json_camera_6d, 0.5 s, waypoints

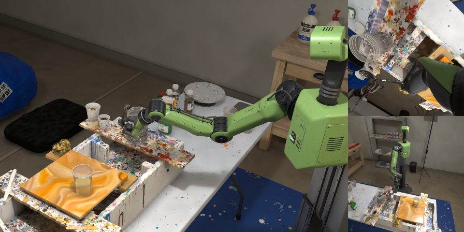R -223 30 2016, -88 -17 45, 7 88 46, 0, tips 16 40 124, 17 51 125, 6 45 63, -10 43 55. Camera 1473, 8 -85 -52
{"arm": {"position": [-0.223, 0.030, 2.016], "rotation": [0.476, -0.435, 0.764, 0.069, 0.885, 0.461], "gripper": 0.000, "thumb": [0.016, 0.040, 0.124], "index": [0.017, 0.051, 0.125], "middle": [0.006, 0.045, 0.063], "ring": [-0.010, 0.043, 0.055]}}

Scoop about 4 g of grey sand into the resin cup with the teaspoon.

{"arm": {"position": [-0.250, 0.084, 1.931], "rotation": [0.229, -0.510, 0.829, 0.065, 0.858, 0.509], "gripper": 0.000, "thumb": [0.021, 0.072, 0.107], "index": [0.023, 0.019, 0.106], "middle": [0.006, 0.045, 0.063], "ring": [-0.010, 0.044, 0.055]}}
